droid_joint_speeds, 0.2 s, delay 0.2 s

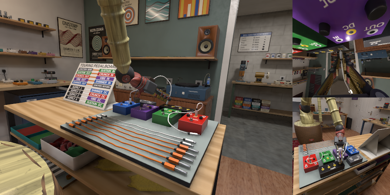R joints -23 39 26 84 -116 45 150, 823 140 95, 82 -35 -45, 39 92 0, 9. Torso joints 254. Camera 120 -207 253, 81 55 -20, 57 -82 4

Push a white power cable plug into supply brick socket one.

[-0.02, -0.02, 0.01, 0.02, 0.01, 0.01, 0.01, 1.00, 0.000]
